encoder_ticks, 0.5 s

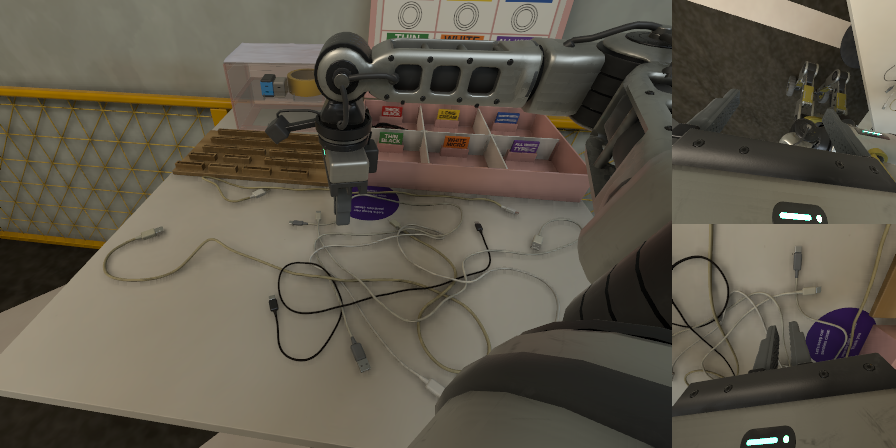R joints 97 70 -95 115 -87 90 -13, 391 -304 46, 1 0 -100, 85 -53 0, 15. L joints 19 147 14 91 152 -115 14, 234 330 412, 0 0 -100, 0 -100 0, 110. Torso joints 234. Base. Head -40 42. Camera 104 -54 364, 57 -48 -67, -64 -77 0
3154,2839,966,3353,1056,3075,1903,15,2267,3716,2210,3087,3779,737,2208,110,234,0,0,2048,1595,2526

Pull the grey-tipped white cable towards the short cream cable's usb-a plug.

3112,2812,949,3346,1021,3029,1915,15,2267,3716,2210,3087,3779,737,2208,110,234,0,0,2048,1595,2525
